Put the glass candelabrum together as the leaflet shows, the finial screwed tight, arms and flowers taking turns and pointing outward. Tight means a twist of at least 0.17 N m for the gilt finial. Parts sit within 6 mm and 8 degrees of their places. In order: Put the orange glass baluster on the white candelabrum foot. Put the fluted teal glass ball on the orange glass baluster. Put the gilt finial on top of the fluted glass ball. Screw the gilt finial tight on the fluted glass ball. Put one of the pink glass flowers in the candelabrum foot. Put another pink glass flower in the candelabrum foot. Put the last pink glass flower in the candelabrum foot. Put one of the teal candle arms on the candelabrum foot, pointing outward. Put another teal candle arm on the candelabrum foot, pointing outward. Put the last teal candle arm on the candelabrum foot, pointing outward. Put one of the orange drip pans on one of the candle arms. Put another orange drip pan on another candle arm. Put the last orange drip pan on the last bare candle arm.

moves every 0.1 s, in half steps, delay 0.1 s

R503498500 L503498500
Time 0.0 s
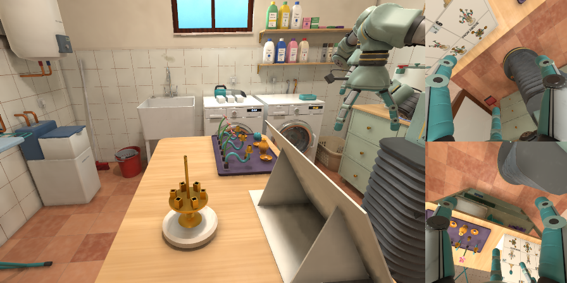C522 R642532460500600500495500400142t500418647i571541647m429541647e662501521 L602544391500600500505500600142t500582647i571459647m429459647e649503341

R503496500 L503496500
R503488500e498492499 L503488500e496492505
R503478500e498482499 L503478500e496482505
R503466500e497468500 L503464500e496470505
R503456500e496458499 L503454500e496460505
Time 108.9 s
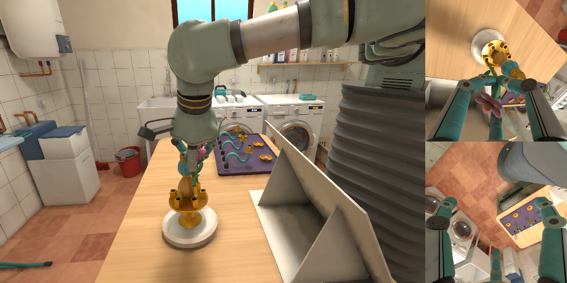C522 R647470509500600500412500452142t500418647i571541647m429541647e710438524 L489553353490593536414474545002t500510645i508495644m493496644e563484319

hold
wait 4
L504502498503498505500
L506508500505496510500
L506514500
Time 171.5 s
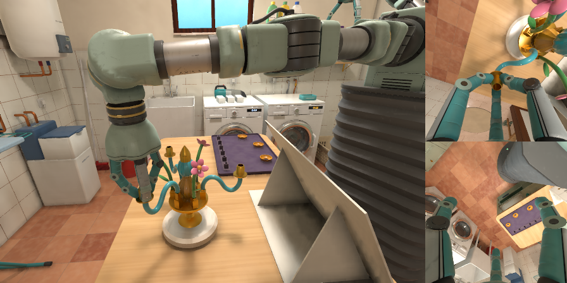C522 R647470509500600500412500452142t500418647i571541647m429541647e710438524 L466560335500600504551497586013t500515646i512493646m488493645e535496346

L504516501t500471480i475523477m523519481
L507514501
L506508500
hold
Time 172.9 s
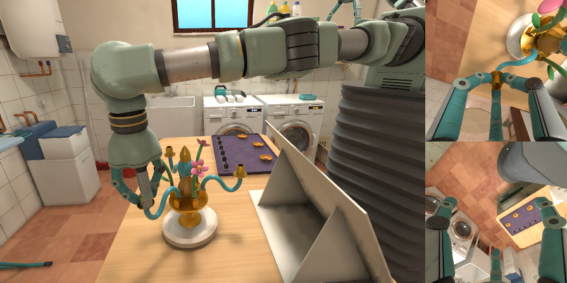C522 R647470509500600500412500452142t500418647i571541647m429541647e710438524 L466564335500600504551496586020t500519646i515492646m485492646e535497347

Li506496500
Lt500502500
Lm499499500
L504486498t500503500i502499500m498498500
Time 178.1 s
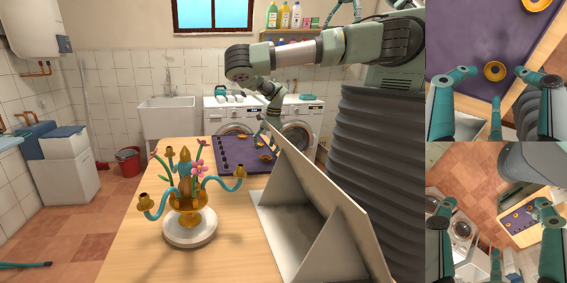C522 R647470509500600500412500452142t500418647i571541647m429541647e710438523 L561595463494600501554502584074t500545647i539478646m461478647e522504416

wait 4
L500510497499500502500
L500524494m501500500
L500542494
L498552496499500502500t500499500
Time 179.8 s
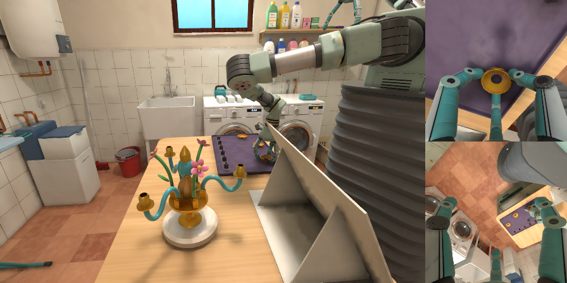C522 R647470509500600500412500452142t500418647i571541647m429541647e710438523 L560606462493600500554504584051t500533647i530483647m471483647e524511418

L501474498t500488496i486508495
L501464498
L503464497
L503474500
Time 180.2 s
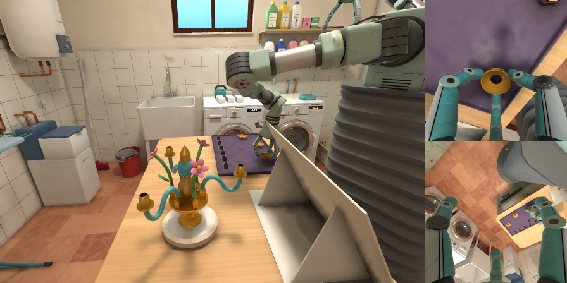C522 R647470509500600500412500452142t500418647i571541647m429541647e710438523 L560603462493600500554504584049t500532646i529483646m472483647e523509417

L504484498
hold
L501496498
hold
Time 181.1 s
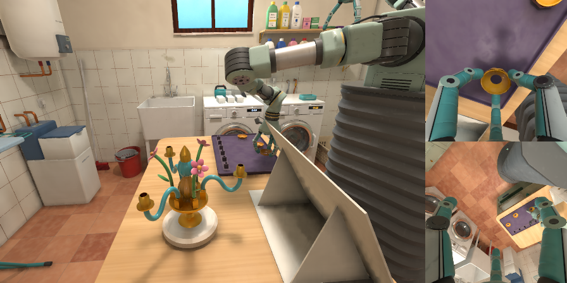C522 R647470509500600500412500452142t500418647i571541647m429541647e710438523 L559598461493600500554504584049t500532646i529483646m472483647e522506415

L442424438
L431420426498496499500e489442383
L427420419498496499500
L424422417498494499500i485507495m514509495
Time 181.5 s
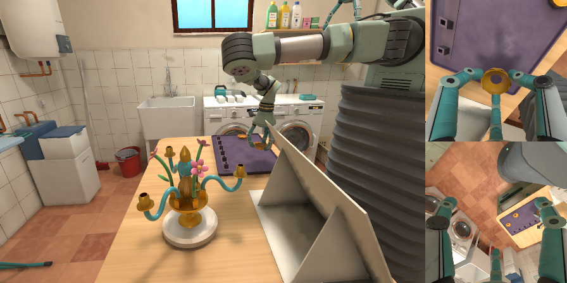C522 R647470509500600500412500452142t500418647i571541647m429541647e710438523 L549586451494600499552504585049t500532646i529483646m472483647e520498400

L425424415496494499500
L425424415496494499500
L425424415497494500500
L425426413497494500500
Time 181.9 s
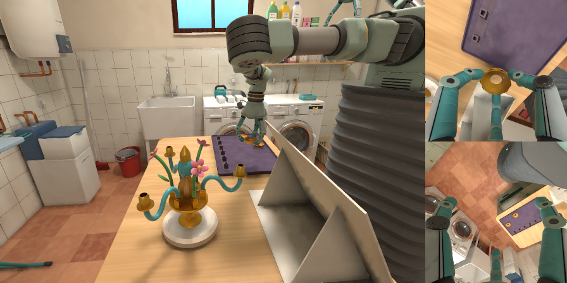C522 R647470509500600500412500452142t500418647i571541647m429541647e710438524 L535573437494600498549505587049t500532646i529483646m472484647e522492376

L427428410497494500500
L429428408497494500500
L430428406499494502500e548530412
L430430404499494502500
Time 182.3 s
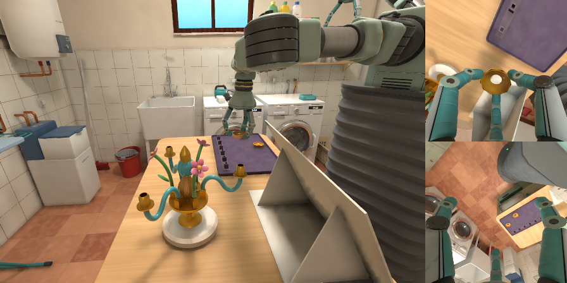C522 R647470509500600500412500452142t500418647i571541647m429541647e710438524 L522561422495600497546505589049t500531646i529483646m472484647e529494356

L431434402499494502500
L431436399499494502500t500490497i486508495m515507495
L432440398499494502500
L432442395499494502500
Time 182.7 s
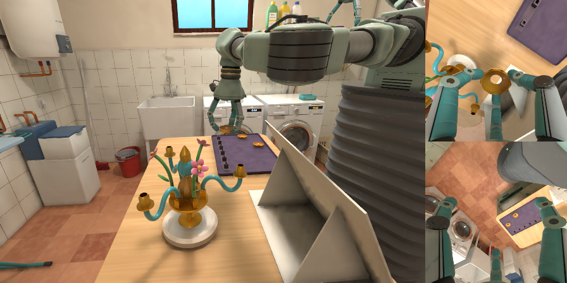C522 R647470509500600500412500452142t500418647i571541647m429541647e710438524 L510550406495600497543505590049t500531646i529483646m472484647e538499343

L431448392499494502500e527496468
L430452391499494502500
L431460389500494500500
L431466387500494500500
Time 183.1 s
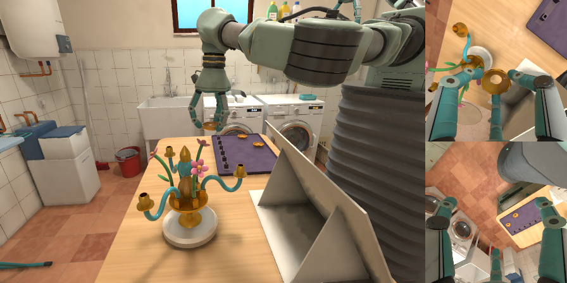C522 R647470509500600500412500452142t500418647i571541647m429541647e710438524 L498542388494600497539505592049t500531646i529483646m472484647e543498336

L431474384502494501500e513484485
L432482382500494503500e508490491
L433490381500494503500e504492495
L433496381502494501500e499488502
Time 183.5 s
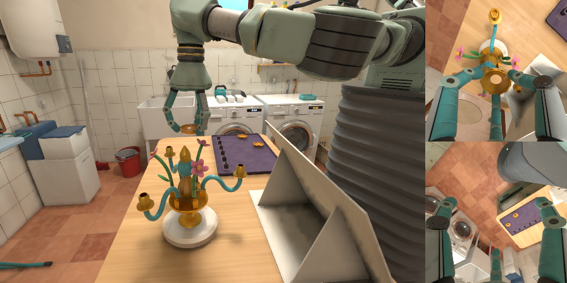C522 R647470509500600500412500452142t500418647i571541647m429541647e710438524 L486539369495600498536504593049t500531646i529483646m472484647e546496332

L434502383502494501500e487488512
L435506385502494501500e478486520
Re496500499 L440510394502494501500e471482531
L445512407
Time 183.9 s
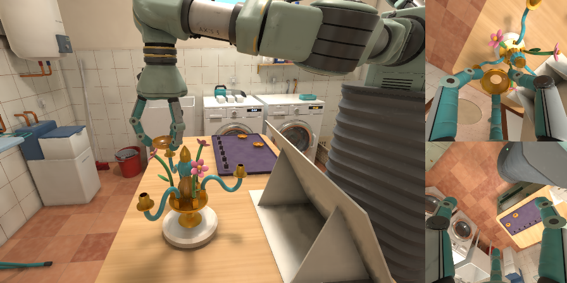C522 R647470509500600500412500452142t500418647i571541647m429541647e710438524 L474539349495600500533502594049t500531646i529483646m472484647e545494333

L457514427499496502500
L468514444499496502500
L480514462
L488512474
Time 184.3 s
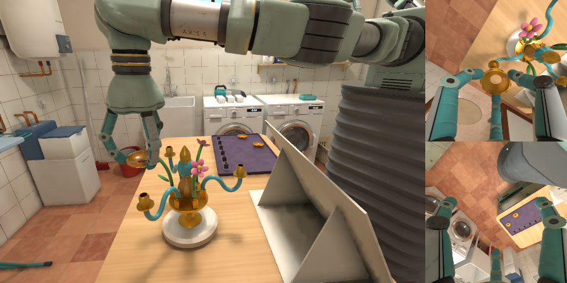C522 R647470509500600500412500452142t500418647i571541647m429541647e710438524 L466542337495600500530502595049t500531646i529483646m472484647e540491339

L495510488
L498508493
hold
hold
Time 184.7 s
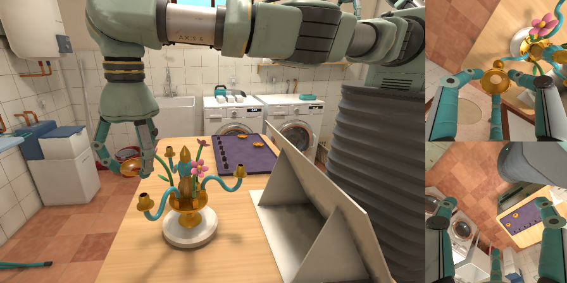C522 R647470509500600500412500452142t500418647i571541647m429541647e710438524 L465545334495600500530502595049t500531646i529483646m472484647e538491342

Li485508495m515506495
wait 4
L507496501
hold
hold
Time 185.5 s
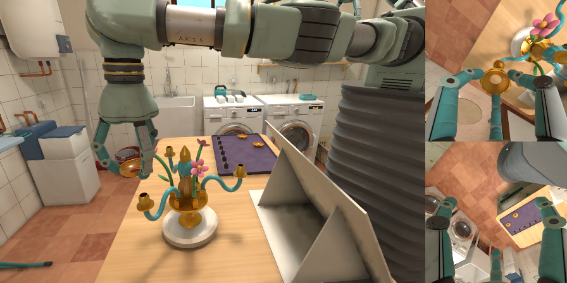C522 R647470509500600500412500452142t500418647i571541647m429541647e710438524 L465545334495600499530502595049t500531646i529483646m472483647e538492342

hold
hold
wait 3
L506512500501500498500
L507526501
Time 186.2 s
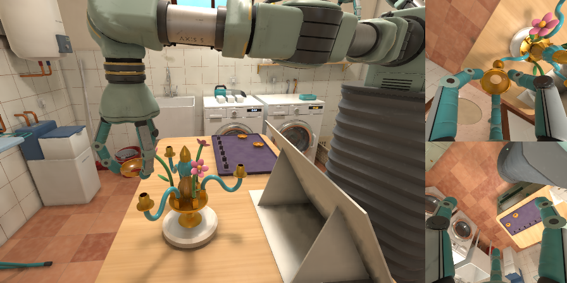C522 R647470509500600500412500452142t500418647i571541647m429541647e710438524 L465545334495600499530502595049t500531646i529483646m472483647e538492341

L507542501
L507548501
L507544498
L506536500503500500500
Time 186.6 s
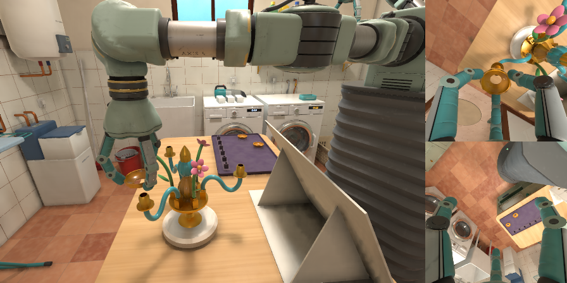C522 R647470509500600500412500452142t500418647i571541647m429541647e710438524 L465552335496600500530501595049t500531646i529483646m472483647e538494341

L506526500
L504520501
L506516500
L506512500
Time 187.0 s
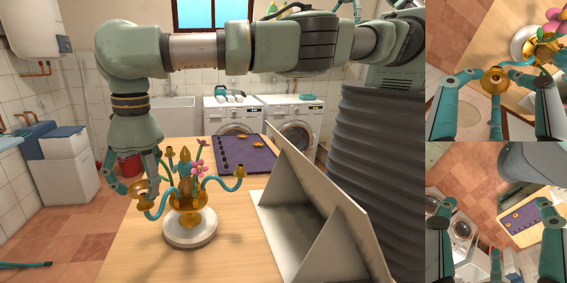C522 R647470509500600500412500452142t500418647i571541647m429541647e710438524 L466558335496600501530500595049t500531646i529483646m472483647e539495341

L506512500
L503510500
L503512500e495514509
L503514500
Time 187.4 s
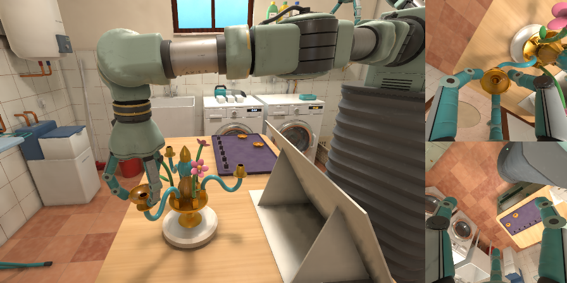C522 R647470509500600500412500452142t500418647i571541647m429541647e710438524 L466560335496600501530500595049t500531646i529483646m472483647e539496341

L504516501
L506516500
L506510500
L506504500
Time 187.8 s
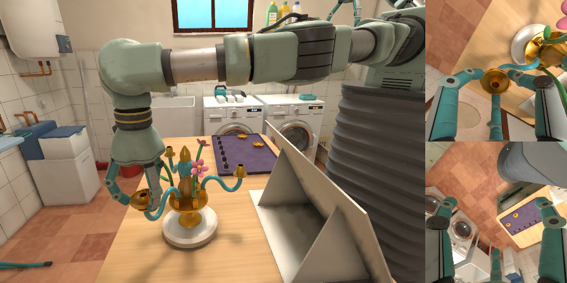C522 R647470509500600500412500452142t500418647i571541647m429541647e710438524 L466564335496600501530500595049t500531646i529483646m472483647e538498342

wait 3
Lt500495499i492504498m508503498
Lt500501500i499500500m501500500
Lt500501500i501499500m499499500
Lt500503500i502499500m498499500
Lt500503500i503498500m497498500
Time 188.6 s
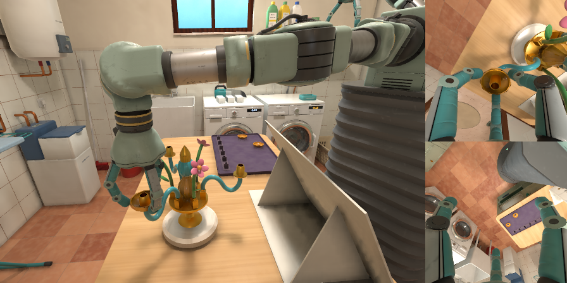C522 R647470509500600500412500452142t500418647i571541647m429541647e710438524 L466564335496600501530500595053t500533647i531482647m471482647e538499342

Lt500507500i505497500m494497500
Li504498500
Li502499500
hold
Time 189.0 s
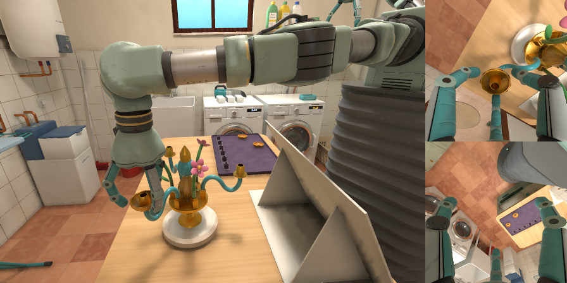C522 R647470509500600500412500452142t500418647i571541647m429541647e710438524 L466564335496600501530500595065t500540647i535480647m465480647e538499342

hold
L504488501t500502500i501499500m499499500
L506472500
L507452504t500502500i502499500m498499500
L509436511
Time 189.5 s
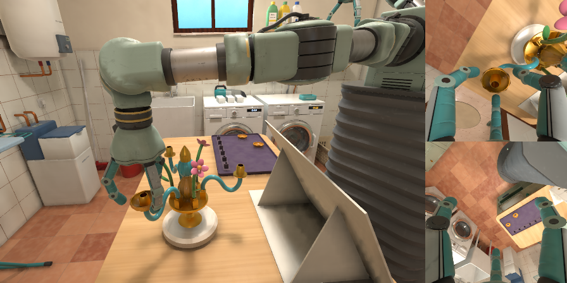C522 R647470509500600500412500452142t500418647i571541647m429541647e710438524 L466562335496600501530500595068t500542647i536479647m464479647e539498341

L514428530
L521426559
L531430587500498500500
L541436606e511490483
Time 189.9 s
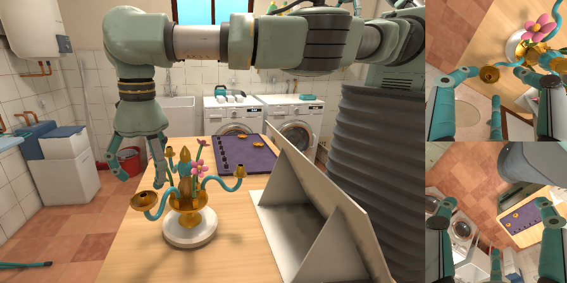C522 R647470509500600500412500452142t500418647i571541647m429541647e710438524 L468551341496600501530500595070t500543647i537479647m463478647e541495338

L549446615498500499500t500501500e508498491
L558458620
L564470620498502499500
L569482619500504497500
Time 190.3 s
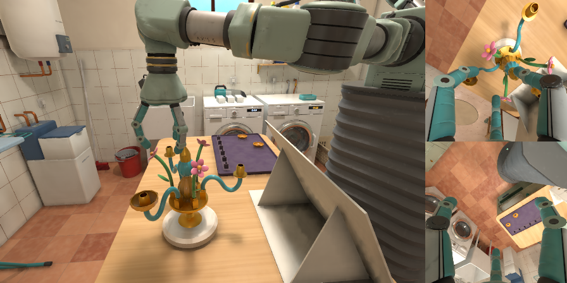C522 R647470509500600500412500452142t500418647i571541647m429541647e710438524 L476542361496600500530501595070t500543647i537479647m463478647e543494335

L574492620500504497500e491506511
L575502619500506497500e486510517
L576510617500506497500e482512521
L575516616500506497500e478512529
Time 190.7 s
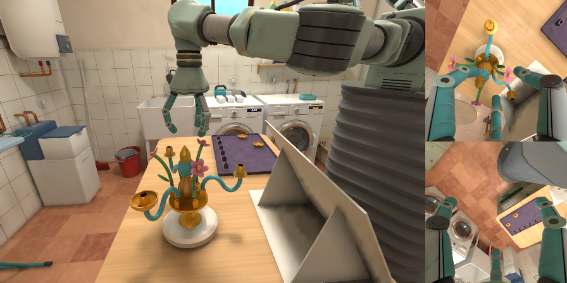C522 R647470509500600500412500452142t500418647i571541647m429541647e710439523 L488542381497600499532502595070t500543647i537479647m463478647e543494336

L575522616501506498500
L574526617501506498500
L573532615501506498500t500501500i501499500m499500500
L572536613501506498500
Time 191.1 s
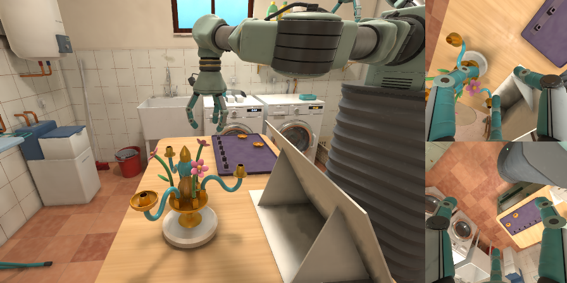C522 R647470509500600500412500452142t500418647i571541647m429541647e710438524 L500546401497600499536502593070t500544647i537479647m463478647e539495341

L572538613501506498500
L569540613501506498500
L569542613501508498500
L570542612
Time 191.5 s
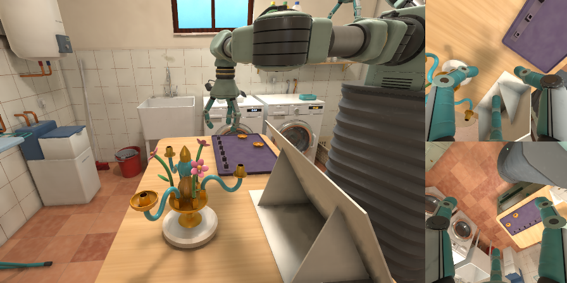C522 R647470509500600500412500452142t500418647i571541647m429541647e710438524 L511553420498600499539502592072t500544646i538478647m462478647e532494351

L570542612501506498500i501500500m499499500
L570542612503506500500
L570544612503508497500
L570546612
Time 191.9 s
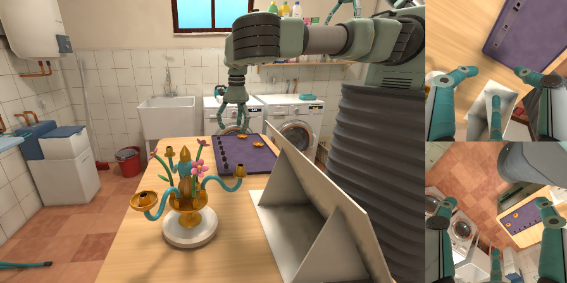C522 R647470509500600500412500452142t500418647i571541647m429541647e710438524 L522561439498600499543502590073t500544646i538478647m462478647e524491367

L570546612501506498500t500501500e474506633
L570546612503506500500e483510635
L569546611503508500500e491512637
L569548611e501524638
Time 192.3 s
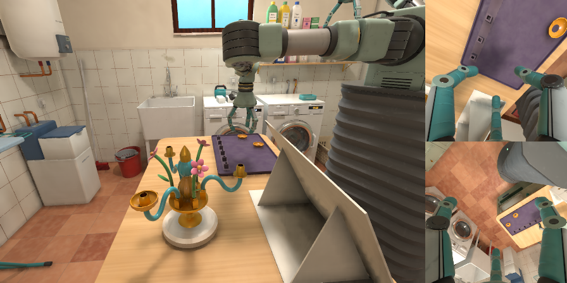C522 R647470509500600500412500452142t500418647i571541647m429541647e710438524 L533569458499600499546501589073t500545646i538478647m461478647e520492389

L569548611503506500500
L569550611503506500500
L567552609501508498500
L567552609500508500500
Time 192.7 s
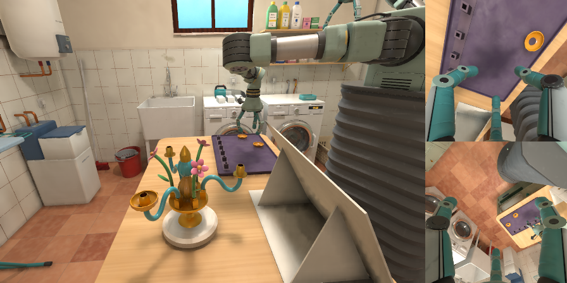C522 R647470509500600500412500452142t500418647i571541647m429541647e710438523 L544578477500600500549500587074t500545646i538478647m461478647e521496411

L564550604
L559548594503506500500
L549544578503504500500
L539538559503504500500
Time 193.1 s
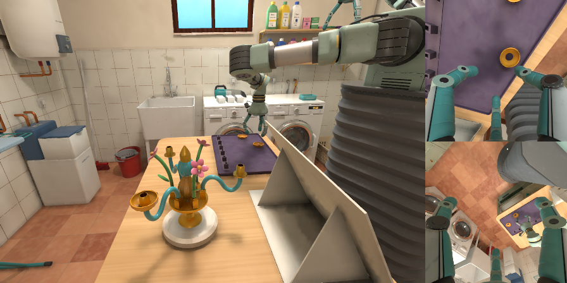C522 R647470510500600500412500452142t500418647i571541647m429541647e710438524 L555587495500600500552500585074t500545646i538478647m461478647e527503432

L528530542
L518524525
L511518515
L508514506
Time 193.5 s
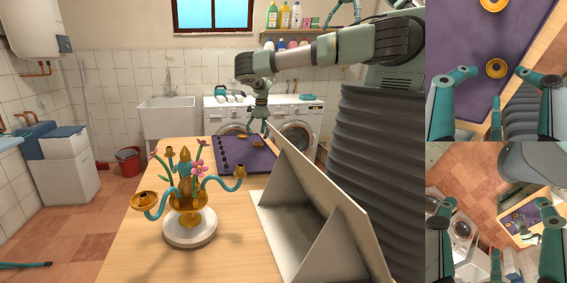C522 R647470509500600500412500452142t500418647i571541647m429541647e710438523 L559593502500600500553500585074t500545646i538478647m461478647e532508441

hold
hold
L501498498
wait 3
L500498497
L498498496
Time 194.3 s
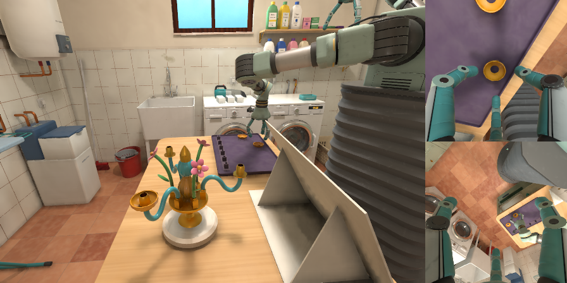C522 R647470509500600500412500452142t500418647i571541647m429541647e710438524 L560594503500600501553499585074t500545646i538478647m461478647e533509442

hold
hold
hold
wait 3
L500510497499502502500
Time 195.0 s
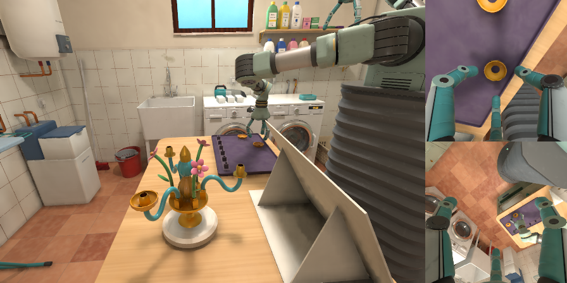C522 R647470509500600500412500452142t500418647i571541647m429541647e710438524 L559595502500600501553499585074t500545646i538478647m461478647e533509442

L500526494t500499500
L501542496
L501552496i499500500m501500500
L503548497t500496499i495503499m505503499
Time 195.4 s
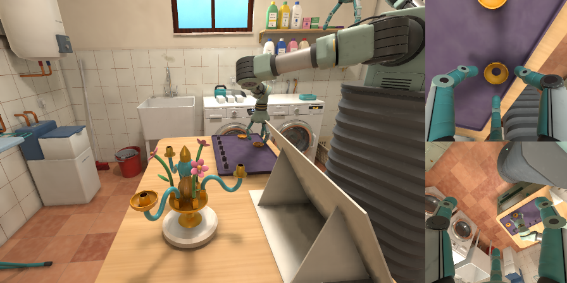C522 R647470509500600500412500452142t500418647i571541647m429541647e710438524 L559599502500600500554500584073t500544646i538478647m461478647e534512442

L501540498t500497500i497502500m503502500
L501524498t500489500i491505500m509505500
L501512498500500500500t500489500i490506500m510506500
Lt500489500i490506500m510506500
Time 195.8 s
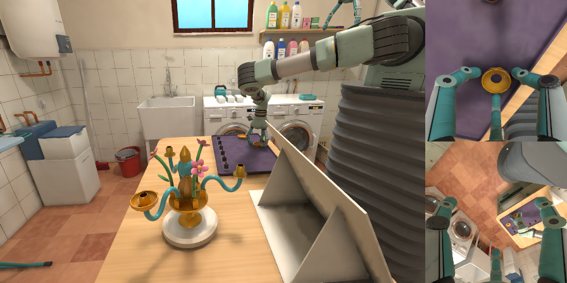C522 R647470509500600500412500452142t500418647i571541647m429541647e710438524 L559606502500600500554500584058t500536646i532482646m468481647e535516443

Lt500499500i499500500m501501500
Lt500497499i495503498m506504498
Lt500492497i489506495m511507495
L501488498t500490497i487507495m513508495
L501474498
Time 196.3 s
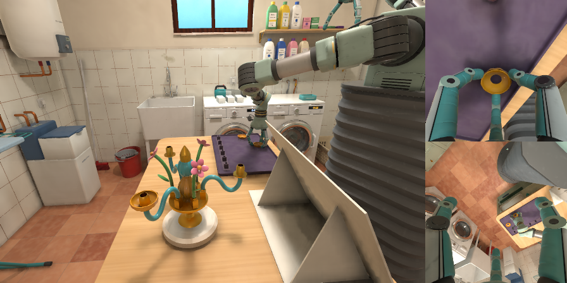C522 R647470509500600500412500452142t500418647i571541647m429541647e710438524 L559606502500600500554500584050t500533646i528484646m471483646e536517443

L501464498
L503462497i489506497
hold
L501484498
